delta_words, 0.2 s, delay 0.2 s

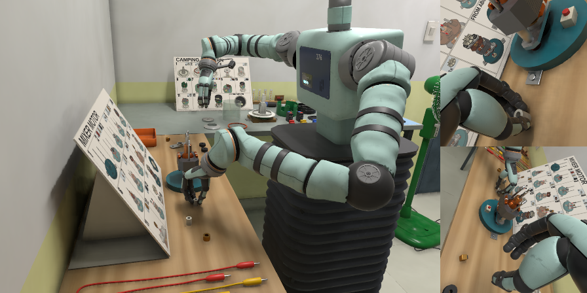R -40 265 1089, 0 100 0, -27 0 -96, 26, tips 13 20 105, 20 58 106, 6 58 105. L -47 435 731, 0 100 0, 90 0 -44, 6, tips 13 -30 105, 20 -48 105, 5 -48 105. Base. Camera 452, 1 36 93, 100 -4 0

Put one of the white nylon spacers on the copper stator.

R right 0 tipaway 0t500500500 L up 9 close 6t501493498i499503499m500502499 B500500500
